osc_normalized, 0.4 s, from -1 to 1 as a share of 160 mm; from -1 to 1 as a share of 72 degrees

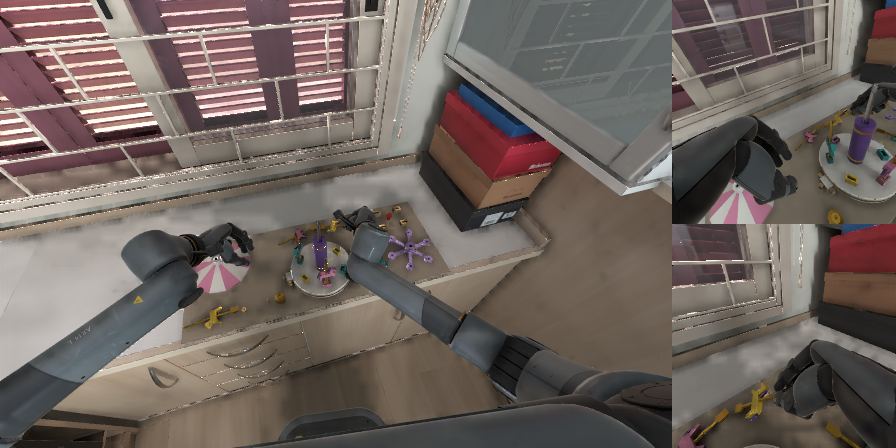R 636 -104 93, 43 45 -78, 72 -69 0, 0, tips 17 40 123, 24 54 124, 6 50 124, -13 40 63. L 506 165 176, 0 -41 -91, -100 1 0, 22, tips 16 -28 124, 25 -66 124, 6 -66 125, -13 -40 67. Base. Camera 126 -9 730, 63 -7 -78, -12 -99 0

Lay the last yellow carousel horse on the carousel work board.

[-0.082, -0.108, -0.273, -0.045, 0.040, 0.001, 1.00, 0.000, 0.000, 0.000, 0.000, 0.000, 0.000, 0.000, 0.000, 0.000, 0.000, 0.000, 0.000, 0.211, -0.372, 0.119, 0.018, -0.002, -0.043, 0.52, 0.000, 0.000, 0.000, 0.000, 0.000, 0.000, 0.000, 0.000, 0.000, 0.000, 0.000, 0.000, 0.000, 0.000, 0.000]
